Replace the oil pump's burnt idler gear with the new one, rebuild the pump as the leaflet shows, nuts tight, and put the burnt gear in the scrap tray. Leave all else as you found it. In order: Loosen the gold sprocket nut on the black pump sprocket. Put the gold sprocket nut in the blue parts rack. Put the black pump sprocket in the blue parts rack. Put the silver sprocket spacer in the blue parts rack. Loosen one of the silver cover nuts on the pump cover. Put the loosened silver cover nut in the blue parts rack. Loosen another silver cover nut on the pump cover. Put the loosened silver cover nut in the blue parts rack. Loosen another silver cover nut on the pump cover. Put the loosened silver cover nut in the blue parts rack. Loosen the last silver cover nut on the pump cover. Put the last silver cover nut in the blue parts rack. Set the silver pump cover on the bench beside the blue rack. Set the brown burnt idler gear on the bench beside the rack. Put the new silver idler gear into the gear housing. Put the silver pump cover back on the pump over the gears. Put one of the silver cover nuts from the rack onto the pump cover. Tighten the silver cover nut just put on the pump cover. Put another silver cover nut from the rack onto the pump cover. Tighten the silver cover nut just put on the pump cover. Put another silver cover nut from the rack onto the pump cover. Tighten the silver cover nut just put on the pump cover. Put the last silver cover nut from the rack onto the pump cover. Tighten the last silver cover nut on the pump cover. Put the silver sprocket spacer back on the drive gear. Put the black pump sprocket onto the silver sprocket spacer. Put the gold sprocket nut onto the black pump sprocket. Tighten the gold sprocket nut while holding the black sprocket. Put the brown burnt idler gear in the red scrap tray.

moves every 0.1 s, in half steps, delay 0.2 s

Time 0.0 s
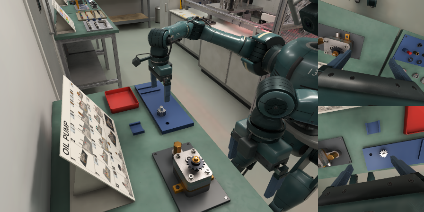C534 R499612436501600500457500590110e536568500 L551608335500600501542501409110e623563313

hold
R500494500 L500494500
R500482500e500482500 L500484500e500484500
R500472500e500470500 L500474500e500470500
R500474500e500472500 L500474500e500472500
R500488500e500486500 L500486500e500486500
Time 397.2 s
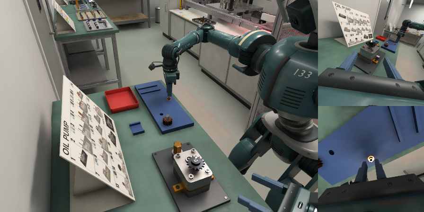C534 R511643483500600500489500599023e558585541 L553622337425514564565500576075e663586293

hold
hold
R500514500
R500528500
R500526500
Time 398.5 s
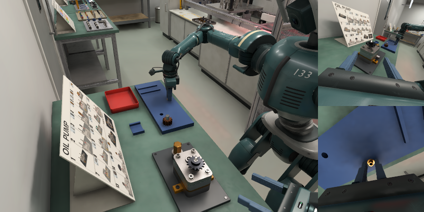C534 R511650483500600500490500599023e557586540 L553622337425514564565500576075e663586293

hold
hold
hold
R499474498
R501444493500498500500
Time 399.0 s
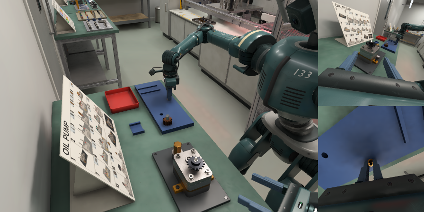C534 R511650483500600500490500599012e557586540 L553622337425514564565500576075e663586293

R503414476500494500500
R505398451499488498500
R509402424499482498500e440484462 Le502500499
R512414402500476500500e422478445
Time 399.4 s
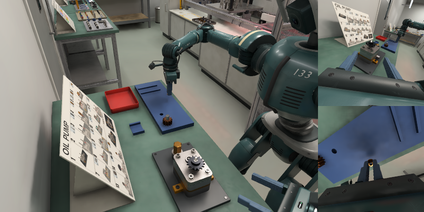C534 R511639481499600500487500599012e556585540 L553622337425514564565500576075e663586293

R514430385500472500500e412472427
R515450378499472498500e413470413
R515462373499470498500
R517468370497468499500
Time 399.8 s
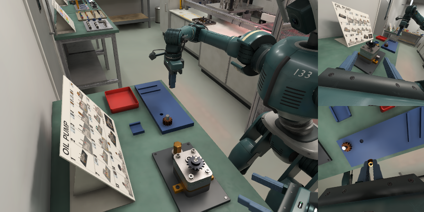C534 R513619461499600500470500595012e540580528 L553622337425514564565500576075e663586293

R519476369497468499500
R519484369498468501500
R516490368498468501500
R516494368498466501500e472482374
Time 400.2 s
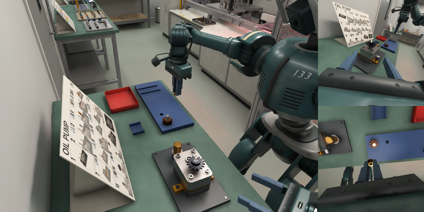C534 R517612432500600500448500586012e524575504 L553622337425514564565500576075e664586293

R516496368499466498500e483486374
R517498370499468498500e496488372
R517504370498468501500
R516508370496468502500
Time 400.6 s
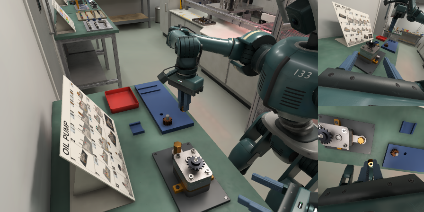C534 R520610403500600501428500570012e517571475 L553622337425514564565500576075e663586293

R515514378498470501500
R513520390498472501500
R509526420498480501500
R502528453498488501500
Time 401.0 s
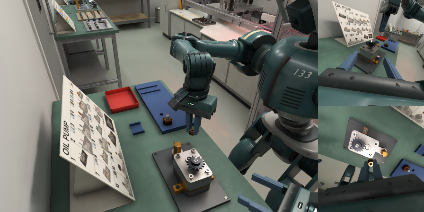C534 R524611374500600501414500550012e521570447 L553622337425514564565500576075e663586293

R498524480
R498518496
R498510501
R498506501
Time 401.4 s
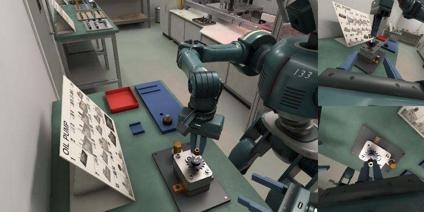C534 R525617362500600500409500541012e525573436 L553622337425514564565500576075e663586293

hold
hold
hold
hold
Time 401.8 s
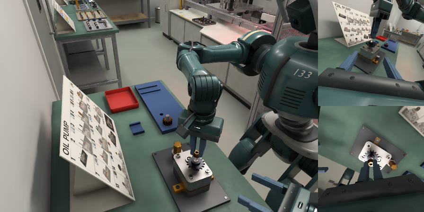C534 R525618362500600500409500541012e525574436 L553622337425514564565500576075e663586293

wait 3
R500508500
R500514500
R500516500
R500516500
R500512500
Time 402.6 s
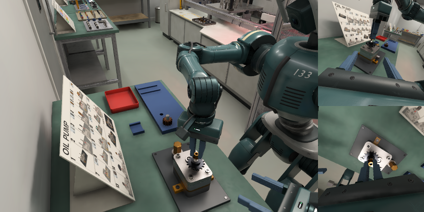C534 R525620362500600500409500541012e524574436 L553622337425514564565500576075e663586293

R500508500
hold
R500502500
hold
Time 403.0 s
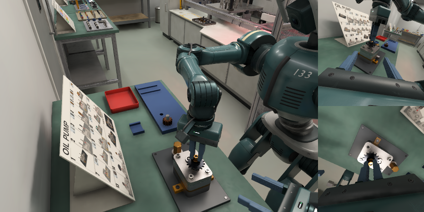C534 R525622362500600500409500541012e524576437 L553622337425514564565500576075e663586293

hold
R499502498500550500500 L483504514
R499502498500598500500 L465506531
R499502498499614498500 L449508544
R497502499499616498500 L440510549
R497502499499616498500 L436512554
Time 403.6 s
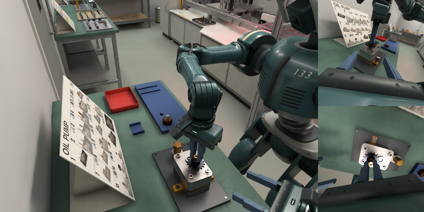C534 R525622362500600500430500572012e524575436 L550623340425514564565500576075e659588291

R497502499500616500500 L436512554
R498502501500616500500 L438512550
R498502501500616500500 L442510548
R498502501500616500500 L455508538
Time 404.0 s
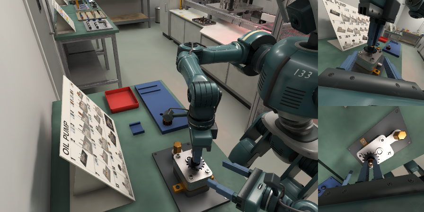C534 R525622362500600500512500599012e524574436 L536626352425514565565500576075e643595289

R498500501499616498500 L469504526
R500500500500614500500e502486504 L481502515
R500502500502616499500 L488502511
R500502500500616500500 L494502506
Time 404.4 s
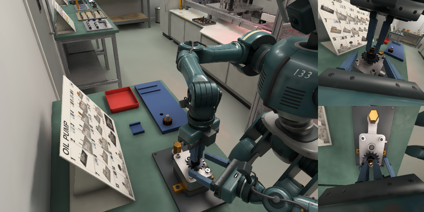C534 R525622362500600500585500553012e524573437 L526627361425514565565500576075e630601290

R500500500500616500500 L496502502500500500470
R500500500499616498500
R500500500499616498500
R500500500499616498500 L500500500
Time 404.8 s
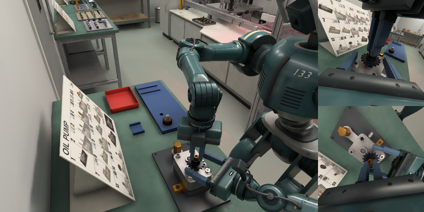C534 R525622362500600500595500467012e525571437 L524628362425514564565500576072e628602290

R500500500499616498500
R502500499502616499500
R502500499502616499500
R502500499499614498500e504482500
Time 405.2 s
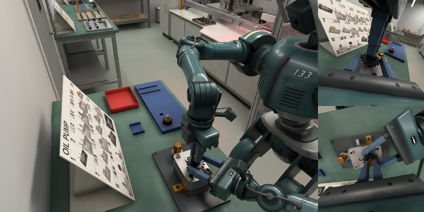C534 R525622362500600500534500406012e525569437 L524628362425514564565500576054e628602290

R502500499499614498500
R501500497499602498500
R501500497500584500510
R501500497500548500507
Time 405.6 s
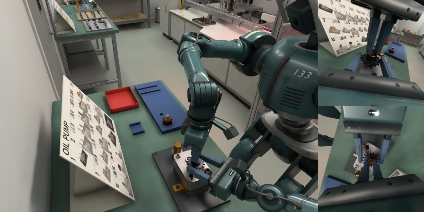C534 R525622362500600500448500414012e526565437 L524628362425514564565500576054e628602290

R502500499500516500500
hold
R498500501500492500500
R498500501500452500500
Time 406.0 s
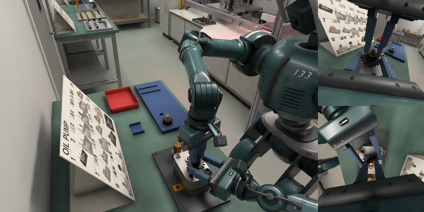C534 R525622362500600500419500442019e527564436 L524628362425514564565500576054e628602290

R500500500500410500500
R500500500500392500500
R500500500498386501500
R498500501498388501500
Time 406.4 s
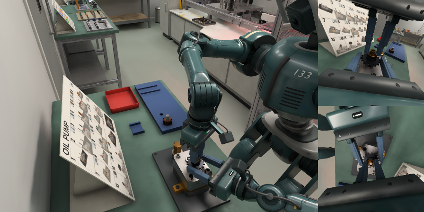C534 R525622362500600500444500417019e526565436 L524628362425514564565500576054e628602290

R498500501501388502500
R500500500501388502500
R502500499500388500500
R500500500500388500500
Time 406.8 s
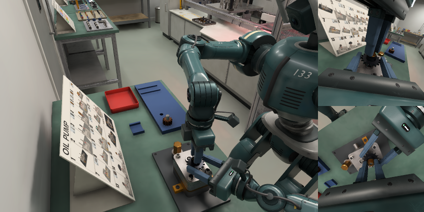C534 R525622362500600500527500404019e526568437 L524628362425514564565500576054e628602290

R500500500498388501500
R500500500498390501500
R498502501501388502500
R500500500501386502500
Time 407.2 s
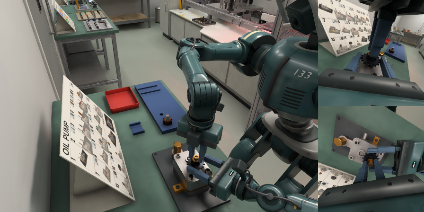C534 R525622362500600500591500458019e525571437 L524628362425514564565500576054e628602290

R500500500500388500500
R500500500500388500500
R500500500498388501500
R500500500498388501500
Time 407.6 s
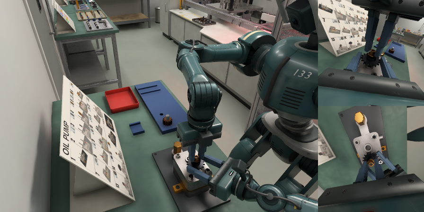C534 R525622362500600500591500542019e525572436 L524628362425514564565500576054e628602290

R498500501501388502500
R500500500501390502500
R502500499500388500500
R500500500500388500500
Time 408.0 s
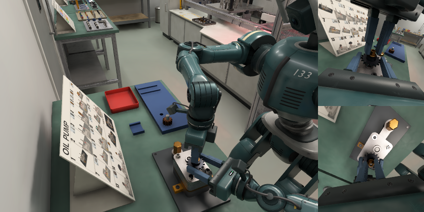C534 R525622362500600500527500596019e524574436 L524628362425514564565500576054e628602290

R500502500500388500500
R500502500500388500500
R500500500498394501500
R500498500499430503500
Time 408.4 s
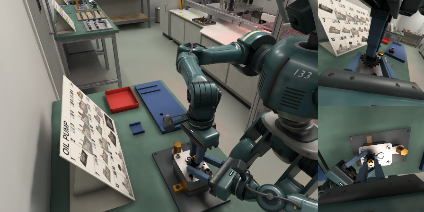C534 R525622362500600500444500583019e524575436 L524628362425514564565500576054e628602290

R500500500501468502487
R500500500
R500500500500498500500
hold
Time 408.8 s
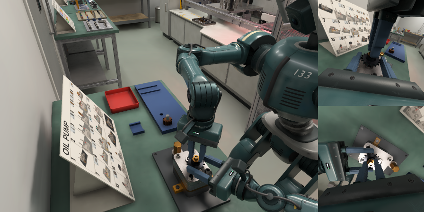C534 R525622362500600500409500542018e524576436 L524628362425514564565500576054e628602290

R500500500500508500500
R500500500500550500500
R500500500499594498500
R500500500499612498500
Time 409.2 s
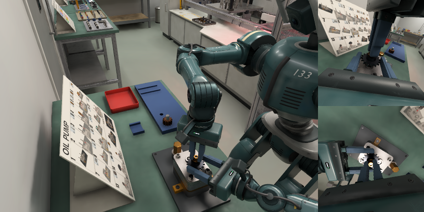C534 R525622362500600500412500548012e524576436 L524628362425514564565500576054e628602290

R500500500499616498500
R500500500502616499500
R500500500502618499500
R500500500500618500500
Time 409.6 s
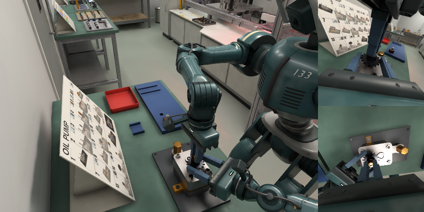C534 R525622362500600500478500597012e525575436 L524628362425514564565500576054e628602290

R500500500499616498500
R500500500499614498500
R500500500500614500500
R500500500500616500500
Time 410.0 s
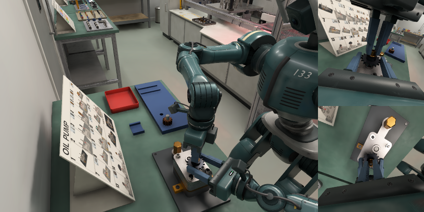C534 R525623362500600500554500584012e525574436 L524628362425514564565500576054e628602290

R500500500500616500500e502486499
R500500500500616500500
R500500500499616498500
R500500500499616498500
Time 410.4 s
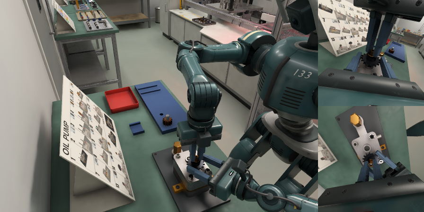C534 R525623362500600500599500512012e525572436 L524628362425514564565500576054e628602290

R500500500500618500500
R500500500500616500500
R499500498499614498500
R499500498499616498500
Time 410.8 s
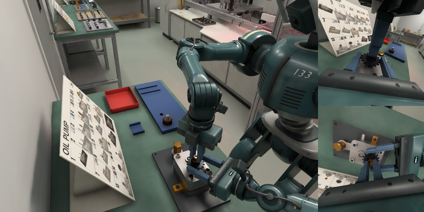C534 R525623362500600500571500429012e525570437 L524628362425514564565500576054e628602290

R500500500500616500500e504482500
R500498500500616500500
R500498500499614498500
R499498498499602498500
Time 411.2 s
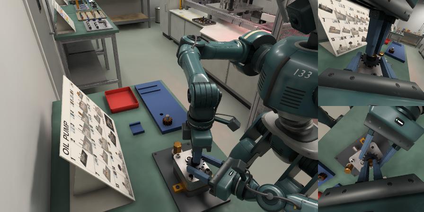C534 R525623362500600500478500402012e526567437 L524628362425514564565500576054e628602290

R501498497499584498510
R502498499500548500507
R500498500500514500500
R500500500500502500500
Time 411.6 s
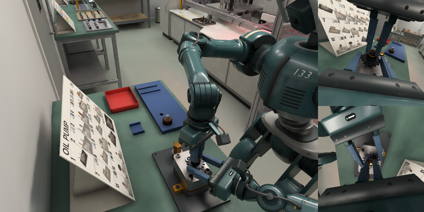C534 R525623362500600500423500436012e526565437 L524628362425514564565500576054e628602290

hold
hold
R500502500500452500500
R500502500500404500500
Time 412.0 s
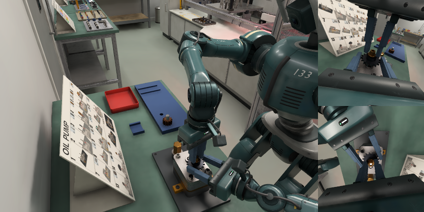C534 R525622362500600500419500442019e526565436 L524628362425514564565500576054e628602290

R498500501500388500500
R500500500501388502500
R500500500499388503500
R500500500498388501500
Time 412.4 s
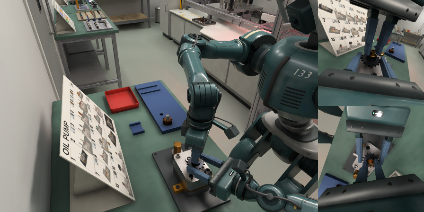C534 R525623362500600500474500403019e526567436 L524628362425514564565500576054e628602290

R498500501500388500500
R500500500501388502500
R500500500501388502500
R500500500500386500500
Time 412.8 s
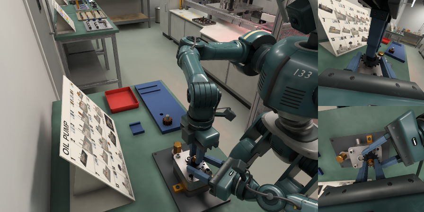C534 R525623362500600500565500424019e525570436 L524628362425514564565500576054e628602290

R500502500500388500500
R500500500498388501500
R500500500498390501500
R501500502500390500500
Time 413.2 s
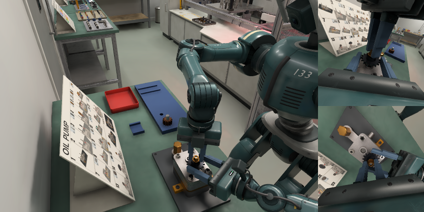C534 R525623362500600500600500490019e525571436 L524628362425514564565500576054e628602290

R501500502501388502500
R500500500501386502500
R500500500500388500500
R500500500500388500500
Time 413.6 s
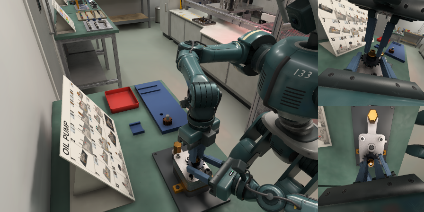C534 R525623362500600500572500569019e525573437 L524628362425514564565500576054e628602290

R498500501500388500500
R500500500500388500500
R500500500498388501500
R500500500498388501500
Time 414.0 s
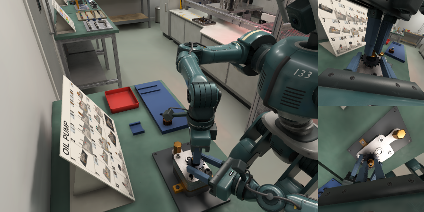C534 R525622362500600500495500600019e524574436 L524628362425514564565500576054e628602290

R500500500501388502500
R500500500501394502500
R500500500500430500500
R500500500500470500487
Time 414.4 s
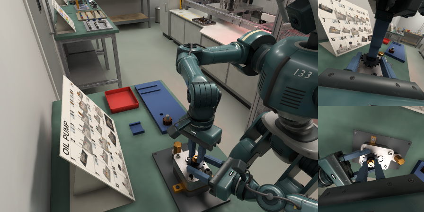C534 R525623362500600500421500561019e524576436 L524628362425514564565500576054e628602290

R500500500500490500500
hold
R500500500500500500500
R500500500500508500500
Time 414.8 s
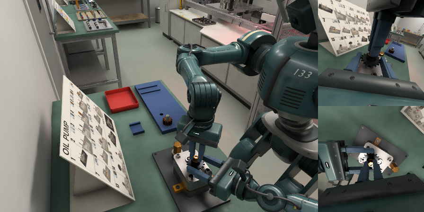C534 R525623362500600500409500541013e524576436 L524628362425514564565500576054e628602290

R500500500500550500500
R500500500500594500500
R500500500500612500500
R500500500500614500500
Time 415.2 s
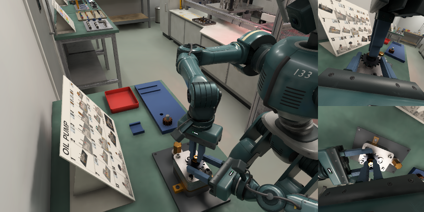C534 R525623362500600500423500564012e524576436 L524628362425514564565500576054e628602290

R498500501499616498500
R498500501499616498500
R500500500502616499500
R500500500502616499500
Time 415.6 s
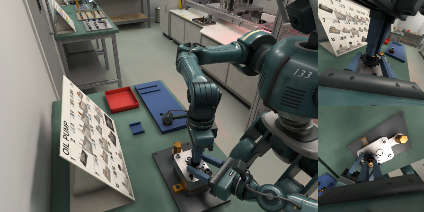C534 R525623362500600500500500600012e524575437 L524628362425514564565500576054e628602290

R500500500500618500500
R500500500500616500500
R500500500500616500500
R500500500500616500500
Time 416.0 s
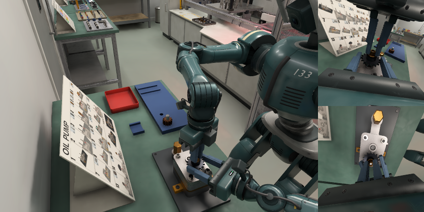C534 R525623362500600500578500562012e524574436 L524628362425514564565500576054e628602290

R500500500499616498500e501486502
R500500500499616498500
R500500500500616500500
R500500500500614500500
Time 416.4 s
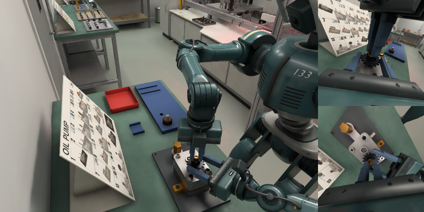C534 R525623362500600500594500467012e525571437 L524628362425514564565500576054e628602290

R500500500500616500500
R500500500499618498500
R500500500499616498500
R500500500501614497500
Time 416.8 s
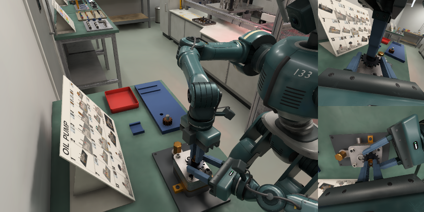C534 R525623362500600500544500410012e525570437 L524628362425514564565500576054e628602290

R500500500502616499500
R502500499500616500500
R502500499500602500500
R499500498499582498510e504486500
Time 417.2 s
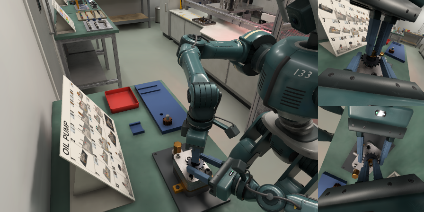C534 R525623362500600500457500410012e526568437 L524628362425514564565500576054e628602290

R499500498499548498507
R500500500
R500500500500502500500
hold
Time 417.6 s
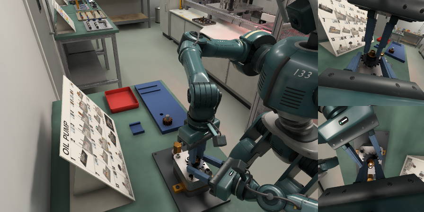C534 R525623362500600500419500441019e526565437 L524628362425514564565500576054e628602290

hold
R501500502500452500500
R501500502501404502500
R500500500501388502500
R500500500500388500500
